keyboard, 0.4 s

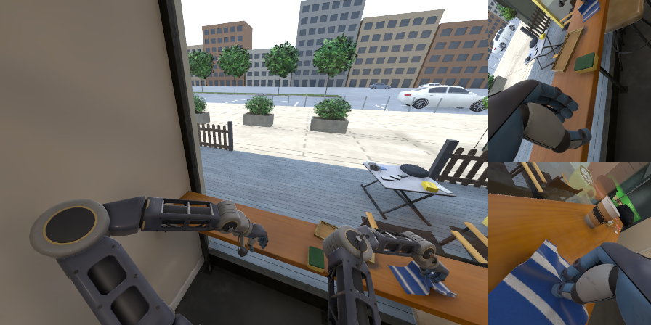R 736 699 389, 10 99 -1, 99 -10 -10, 0, tips 12 30 105, 18 43 106, 4 42 106, -11 38 102. L 49 547 401, 0 100 0, -89 0 -46, 28, tips 12 -19 104, 18 -60 105, 3 -59 105, -10 -60 102. Head 21 26. Camera 743, 0 44 90, 100 0 0

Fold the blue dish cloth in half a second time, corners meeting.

R> d8 r56 k1 l12
